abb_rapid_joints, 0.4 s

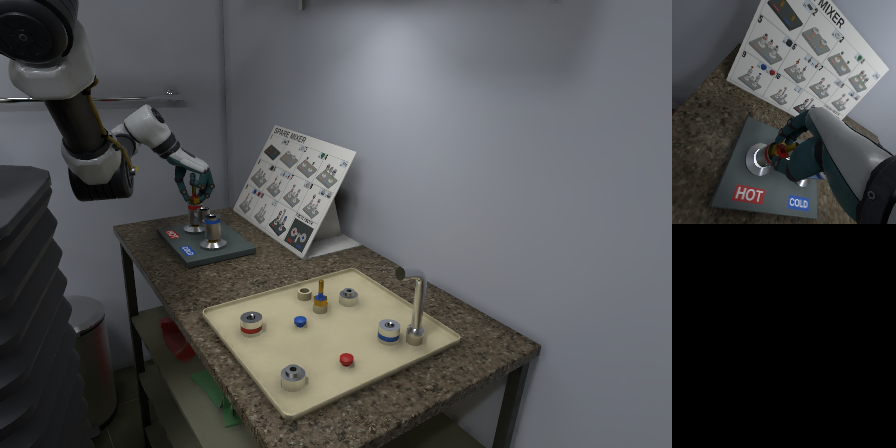R joints 33 4 63 -33 -89 79, 547 -372 118, 1 1 -100, 13 -99 0, 18, tips 16 29 124, 24 61 125, 6 63 126, -10 42 56, -22 41 51. Torso joints 460. Base. Camera -697 -352 512, 89 -30 -36, -30 -95 5
MoveAbsJ [33.4,4.4,63.2,-32.5,-89.0,79.1], vmax, fine, tool0;
g_MoveTo 18.2;
Set_thumb [15.7,28.7,124.1];
Set_index [24.0,60.6,125.0];
Set_middle [5.9,63.2,125.7];
Set_ring [-10.3,41.8,56.4];
Set_little [-21.6,41.2,51.1];
Set_torso [460.3];
Set_base [0.0,0.0,0.0];

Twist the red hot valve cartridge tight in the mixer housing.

MoveAbsJ [49.5,3.6,34.5,-31.4,-99.3,113.5], vmax, fine, tool0;
g_MoveTo 19.9;
Set_thumb [15.6,26.7,124.2];
Set_index [23.8,62.4,124.9];
Set_middle [6.2,65.0,125.5];
Set_ring [-10.2,41.2,56.6];
Set_little [-21.8,40.7,51.0];
